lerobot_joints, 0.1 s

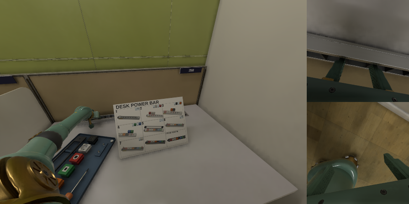R joints 4 -2 14 113 132 132 117, 358 -310 641, 0 0 -100, 0 -100 0, 110. L joints 22 63 5 45 63 -45 -155, 433 841 780, 44 53 -72, -77 64 0, 51. Torso joints 239. Base. Head 37 29. Camera 182 56 1300, 70 53 -48, 61 -80 0
{"right_j1.pos": 4.2, "right_j2.pos": -1.6, "right_j3.pos": 14.1, "right_j4.pos": 113.0, "right_j5.pos": 132.0, "right_j6.pos": 132.1, "right_j7.pos": 117.5, "right_grip.pos": 100, "left_j1.pos": 21.8, "left_j2.pos": 63.4, "left_j3.pos": 5.1, "left_j4.pos": 45.0, "left_j5.pos": 63.0, "left_j6.pos": -45.2, "left_j7.pos": -154.8, "left_grip.pos": 46, "t1.pos": 238.9, "forward.pos": 0.0, "left.pos": 0.0, "turn_left.pos": 0.0, "pan.pos": 37.2, "tilt.pos": 28.7}

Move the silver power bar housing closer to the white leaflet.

{"right_j1.pos": 4.2, "right_j2.pos": -1.6, "right_j3.pos": 14.1, "right_j4.pos": 112.9, "right_j5.pos": 132.0, "right_j6.pos": 132.1, "right_j7.pos": 117.5, "right_grip.pos": 100, "left_j1.pos": 22.0, "left_j2.pos": 63.3, "left_j3.pos": 5.0, "left_j4.pos": 45.1, "left_j5.pos": 62.9, "left_j6.pos": -45.3, "left_j7.pos": -154.7, "left_grip.pos": 37, "t1.pos": 238.9, "forward.pos": 0.0, "left.pos": 0.0, "turn_left.pos": 0.0, "pan.pos": 37.2, "tilt.pos": 28.7}
